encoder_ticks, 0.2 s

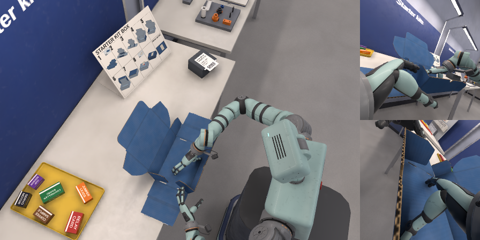R joints 66 41 -52 113 75 -80 45, 493 -7 798, 2 1 -100, 58 81 2, 81, tips 14 -31 89, 18 110 90, 3 111 91. L joints 56 84 -84 128 67 42 37, 419 127 854, -1 -97 -23, -94 8 -34, 81, tips 13 8 104, 18 -90 104, 3 -91 105. Torso joints 144. Base. Camera 321 509 2137, 19 -47 -86, -92 -38 0
2798,2515,1460,3338,2899,1137,2565,81,14,-31,89,18,110,90,3,111,91,2690,3002,1088,3505,2809,2530,2473,81,13,8,104,18,-90,104,3,-91,105,144,0,0,2048

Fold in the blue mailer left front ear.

2796,2511,1454,3328,2900,1137,2561,81,15,-27,92,18,110,90,2,104,95,2722,3035,1089,3500,2806,2511,2561,81,13,11,103,18,-91,103,3,-90,105,143,0,0,2048
